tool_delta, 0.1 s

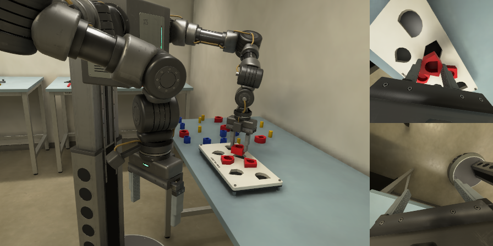R -49 350 494, 0 100 0, -77 0 64, 110. L 239 423 1019, 1 100 0, 83 0 -56, 48. Base. Camera 1357, 1 31 95, 100 -4 0

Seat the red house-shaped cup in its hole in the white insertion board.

R500500500 L503500502500500500496 B500500500
